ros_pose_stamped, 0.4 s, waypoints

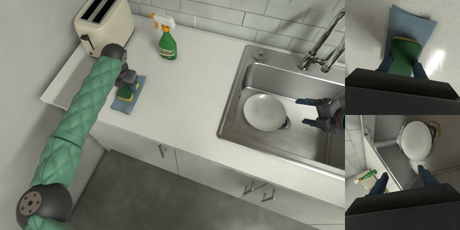R 610 -516 986, 69 19 -70, -68 -18 -71, 80. L 1021 40 936, 0 1 -100, -67 -74 0, 49. Camera 441 34 1738, 43 -13 -89, -40 -92 -6
right_pose: {position: {x: 0.6099, y: -0.5158, z: 0.9859}, orientation: {x: -0.731, y: 0.563, z: -0.233, w: 0.306}}
right_gripper: {position: 0.0801}
left_pose: {position: {x: 1.0209, y: 0.0401, z: 0.9356}, orientation: {x: -0.934, y: 0.357, z: 0.002, w: 0.002}}
left_gripper: {position: 0.0492}

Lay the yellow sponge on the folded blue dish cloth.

right_pose: {position: {x: 0.6094, y: -0.5159, z: 0.9865}, orientation: {x: -0.731, y: 0.563, z: -0.231, w: 0.308}}
left_pose: {position: {x: 1.0209, y: 0.0399, z: 0.9356}, orientation: {x: -0.934, y: 0.357, z: 0.002, w: 0.002}}
left_gripper: {position: 0.0762}
